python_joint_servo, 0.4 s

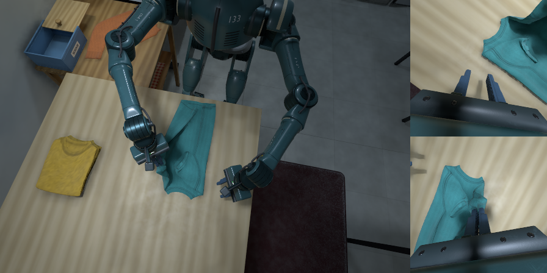R joints 99 10 -98 47 -77 75 -8, 649 -61 122, 20 20 -96, 70 -71 0, 4. L joints 88 27 -84 48 -78 72 -40, 671 186 79, 23 -37 -90, -85 -52 0, 36. Torso joints 261. Base. Camera 774 118 884, -33 -6 -94, -28 96 4
right.servo_j([1.728, 0.180, -1.713, 0.826, -1.338, 1.313, -0.148])
right.gripper.move(0.004)
left.servo_j([1.530, 0.468, -1.468, 0.833, -1.368, 1.250, -0.705])
left.gripper.move(0.036)
torso.move(0.261)
base.move(0.000, 0.000, 0.000)

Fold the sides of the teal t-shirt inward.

right.servo_j([1.706, 0.211, -1.717, 0.820, -1.339, 1.315, -0.187])
right.gripper.move(0.000)
